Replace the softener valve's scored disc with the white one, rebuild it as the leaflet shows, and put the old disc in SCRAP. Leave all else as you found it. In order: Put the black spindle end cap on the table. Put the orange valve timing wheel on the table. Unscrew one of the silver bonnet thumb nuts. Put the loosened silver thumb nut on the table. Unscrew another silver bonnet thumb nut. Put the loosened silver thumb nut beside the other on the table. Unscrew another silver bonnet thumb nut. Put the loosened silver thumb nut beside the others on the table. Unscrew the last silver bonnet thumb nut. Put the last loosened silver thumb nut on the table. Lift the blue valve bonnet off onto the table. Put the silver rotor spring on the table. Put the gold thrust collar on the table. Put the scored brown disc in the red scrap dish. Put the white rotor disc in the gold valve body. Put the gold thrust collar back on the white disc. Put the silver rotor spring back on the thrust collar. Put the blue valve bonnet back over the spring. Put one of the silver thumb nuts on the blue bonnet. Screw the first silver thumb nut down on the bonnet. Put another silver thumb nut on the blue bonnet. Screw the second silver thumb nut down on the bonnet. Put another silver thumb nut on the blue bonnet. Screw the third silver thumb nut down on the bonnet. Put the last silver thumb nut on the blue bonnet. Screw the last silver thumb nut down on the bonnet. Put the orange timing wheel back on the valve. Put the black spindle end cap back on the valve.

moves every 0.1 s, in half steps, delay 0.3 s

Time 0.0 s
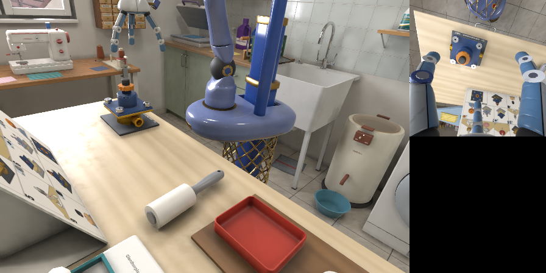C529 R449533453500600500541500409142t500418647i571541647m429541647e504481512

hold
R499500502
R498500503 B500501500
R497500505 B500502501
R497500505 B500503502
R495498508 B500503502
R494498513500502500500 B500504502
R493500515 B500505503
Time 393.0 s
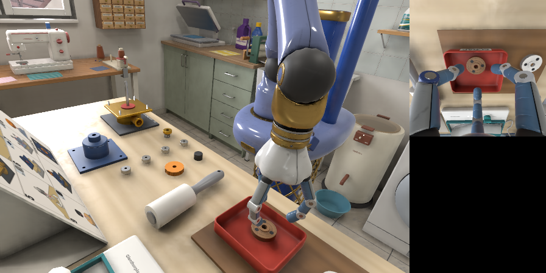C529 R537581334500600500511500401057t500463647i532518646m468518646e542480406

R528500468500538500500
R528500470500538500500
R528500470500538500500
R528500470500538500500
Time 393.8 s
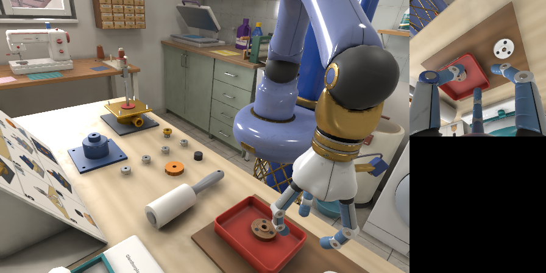C529 R548580322500600501457501410057t500463647i532518646m468518646e551486397

R527500472499536502500
R525504471498536499500
R524510473498536499500
R518520478500532500500
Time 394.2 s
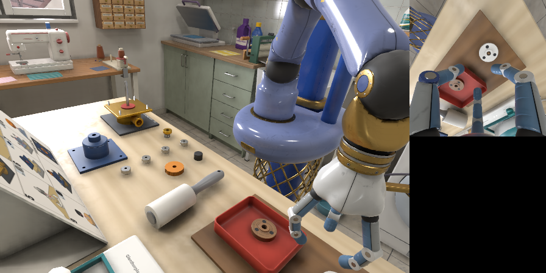C529 R554580316500600501436500423057t500463647i532518646m468518646e555490392

R514526485500524500500
R507526493498512499500
R501524498497504501500
R499518502
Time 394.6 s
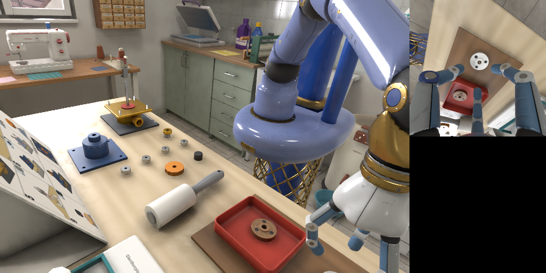C529 R558583311500600501419501441057t500463647i532518646m468518646e559495387

R500514500500500500500
R500510500
R499506502
R501504503
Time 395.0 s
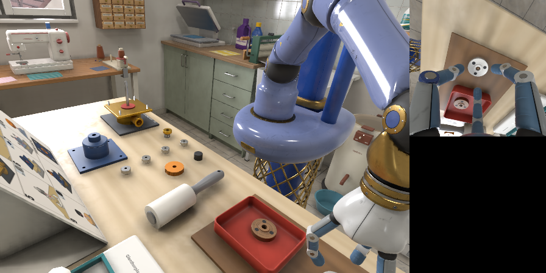C529 R559588310500600500417500444057t500463647i532518646m468518646e559497386

hold
hold
hold
hold
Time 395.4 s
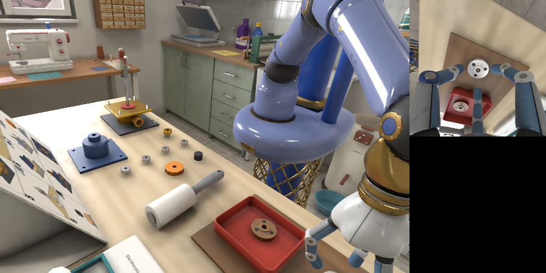C529 R559589310500600500417500444057t500463647i532518646m468518646e559497386

R500502500t500497500i503502500m497502500
R500506500
R500512500
R499516497
R499518497
R500518500
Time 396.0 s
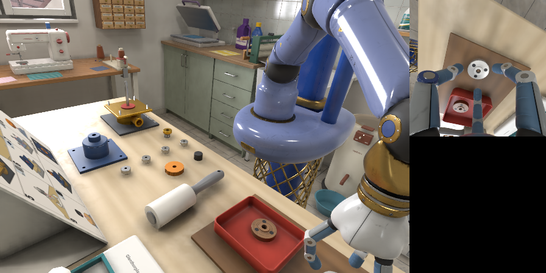C529 R559591310500600500417500444063t500461647i534520646m466519646e559498386

R500514500
R500508500
R500504500
hold
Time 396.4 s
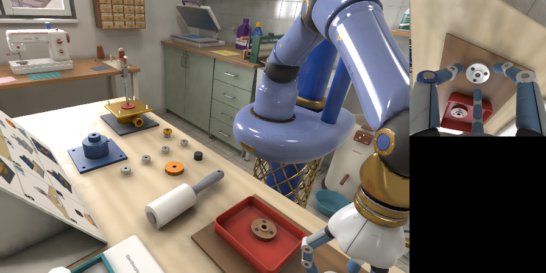C529 R559594310500600500417501444063t500460647i535520646m466520646e559500385

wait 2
R500500500
R500502500
hold
R500502500
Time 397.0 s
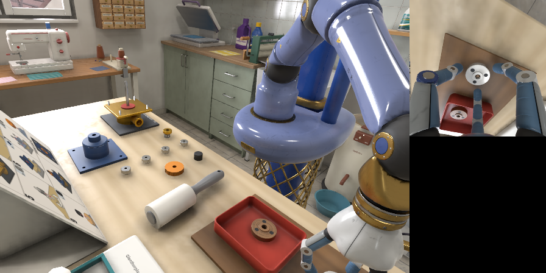C529 R559595310500600500417500444063t500460647i535520646m466520646e559500385

R500502500
R500502500
R500502500
R500502500
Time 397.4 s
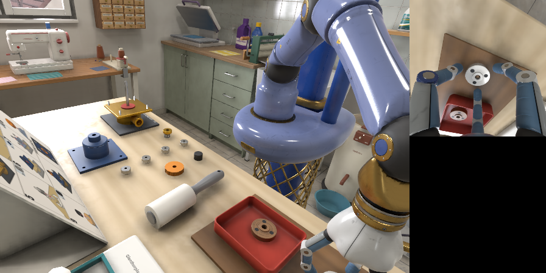C529 R559596310500600500417500444063t500460647i535520646m466520646e559500384

hold
R500502500
hold
R500502500
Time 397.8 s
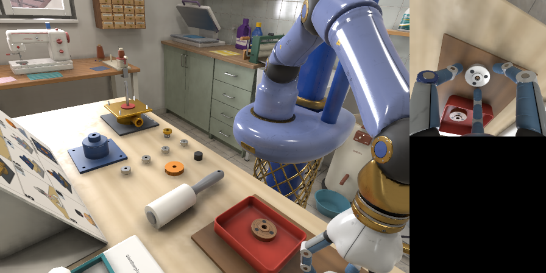C529 R559596310500600500417500444063t500460647i535520646m466520646e559500384

hold
R500502500
R500502500
R500502500
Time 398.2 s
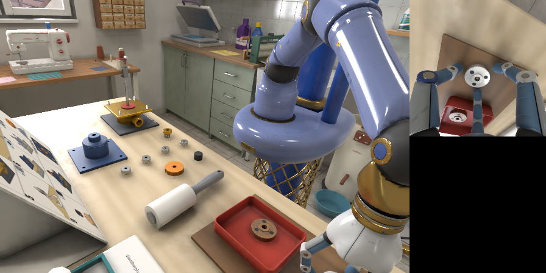C529 R559597310500600500417500444063t500460647i535520646m466520646e559501384

R499502502
hold
R500500500
hold
hold
Rm499501501
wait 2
Rt500503500i498499500m502499500
Rt500505500i496498500m505498500
Rt500505500
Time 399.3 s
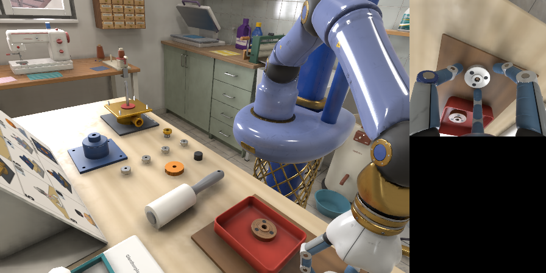C529 R559597310500600500417500444063t500460647i535520646m466520647e559501384

Rt500506500i496498500m505497500
R500500500t500505500i496498500m505497500
Rt500506500i496498500m505497500
Rt500506500i496498500m505497500
Rt500501500i496498500m505497500
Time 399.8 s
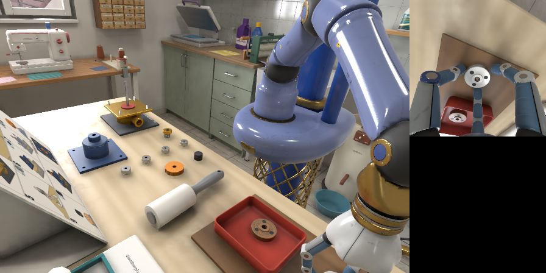C529 R559597310500600500417500444053t500467647i531518646m470518647e559501384

Ri496498500m500500499
Rt500504499i498499500m504498499
Rt500510497i493496498m509495497
Rt500514496i489493496m515492495
Rt500514495i487492494m515491494
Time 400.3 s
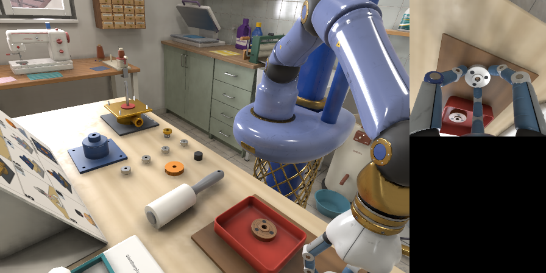C529 R559597310500600500417500444045t500471647i526516647m473516647e559501384

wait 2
R498498499
R498496499
R500496500
R500494500
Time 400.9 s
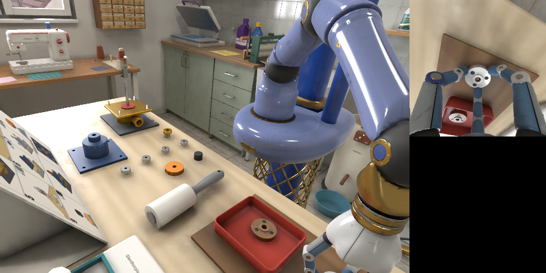C529 R559597310500600500417501444043t500472647i526515646m473516647e559501384

R500494500
R499492502
R499492502
R500492500
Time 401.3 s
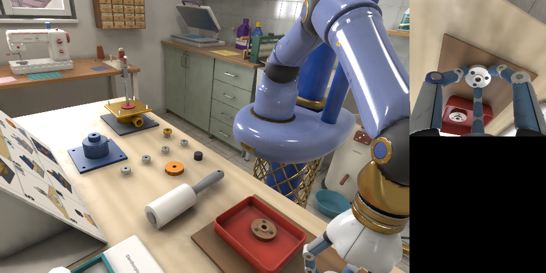C529 R559596310500600500417500444043t500472647i526515646m474516647e559501384

R500490500
R500488500
R500488500
R500488500
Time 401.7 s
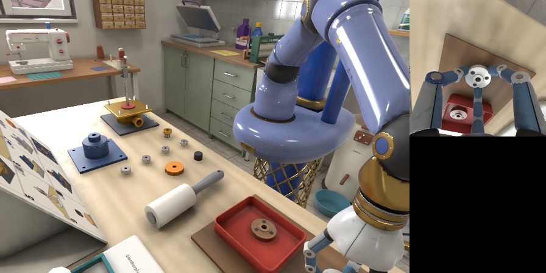C529 R559594310500600500417500444043t500472647i526515646m474516647e559500385

R500488500
R499486502
R499486502
R502486501
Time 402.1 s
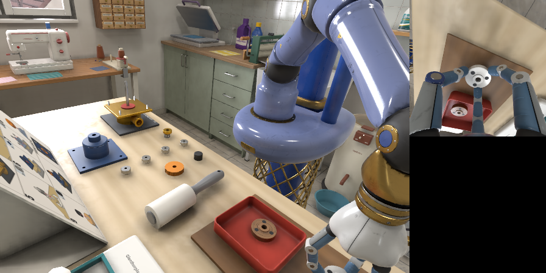C529 R559592310500600500417500444043t500472647i526515646m474516647e559499385

R502488501
R500488500
R499488502
R500486500
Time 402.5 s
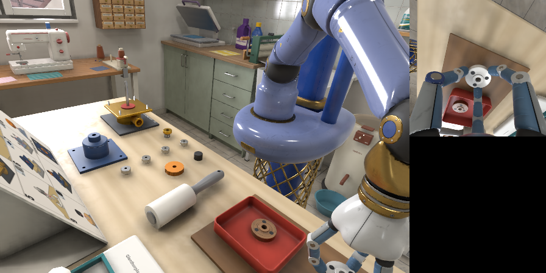C529 R559589310500600500417500444043t500472647i526515646m474516647e559497386

R500488500
R500492500
hold
hold
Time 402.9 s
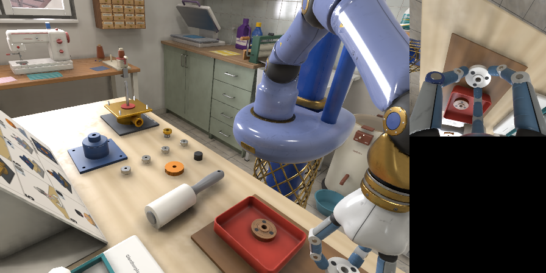C529 R559587310500600500417500444043t500472647i526515646m474516647e559497387

hold
R500496500
R500492500
R500484500
R499476502
R499470502t500512496i486493495m514490494
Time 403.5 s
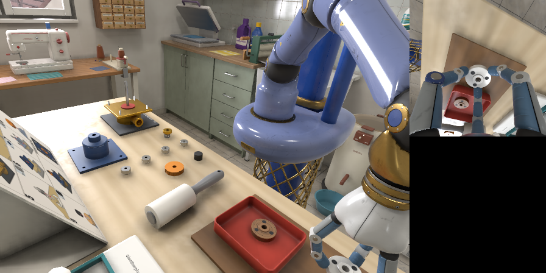C529 R559586310500600500417500444043t500472647i526515646m474516647e559496387

R498464503
R494458510
R485456519
R474460533
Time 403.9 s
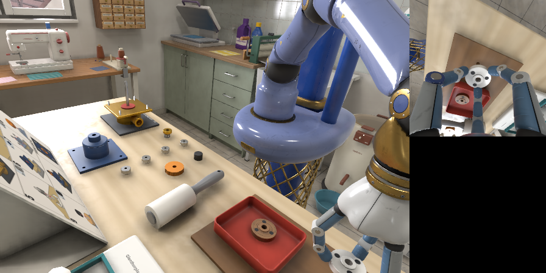C529 R559581310500600500417500444043t500472647i526516646m473515647e559494388

R465466544
R456474555
R449480562i487492495m515492494
R443482568
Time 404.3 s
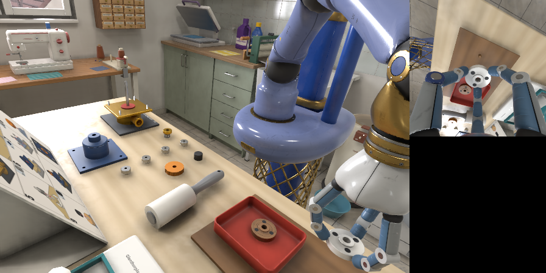C529 R555572315500600500417500444043t500472647i526516646m473515647e557486395

R438480572
R437480574
R439482575
R439482575
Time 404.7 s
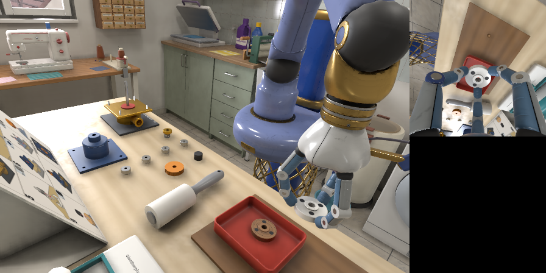C529 R544568329501600499417500444043t500472647i526515646m473516647e553476407

R439482575
R436480575
R437478574
R439478575
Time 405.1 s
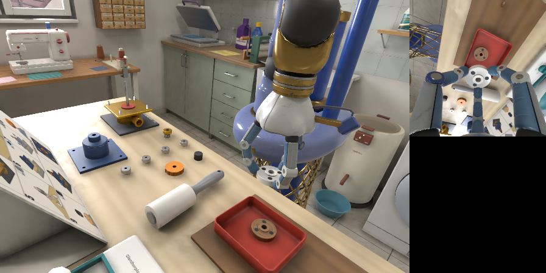C529 R530564345501600499417500444043t500472647i526515646m473516647e551469419

R439480575
R438480576
R438482576
R436484575
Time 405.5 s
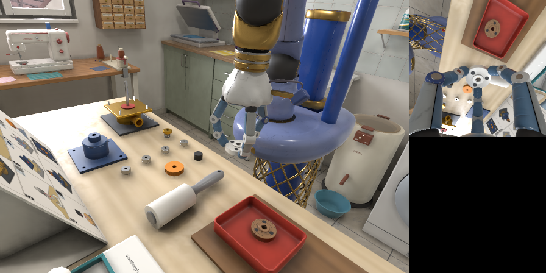C529 R517560361501600499417500444043t500472647i526515646m473516647e550465430

R437488574
R436490575
R436492575
R436492575t500511496i486494495
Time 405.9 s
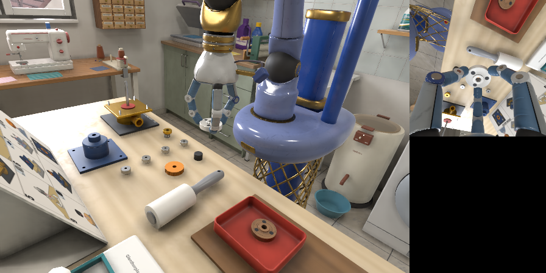C529 R503556378501600499417500444043t500472647i526515646m473516647e550462438

R436494575
R436498575
R436500575
R436498575
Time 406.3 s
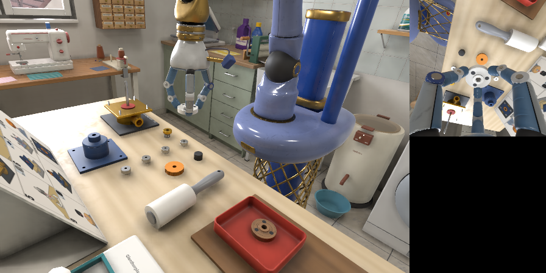C529 R490555394501600500417500444043t500473647i526515646m473516647e548462442

R438498576
R436498578
R436498578
R438498576
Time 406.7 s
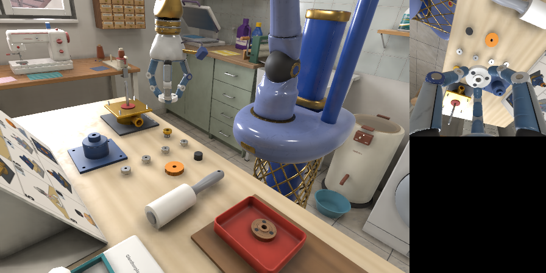C529 R476555410501600500417500444043t500473647i526516646m473516647e544463444

R439498575
R438498576
R438496576
R441496571m516493494
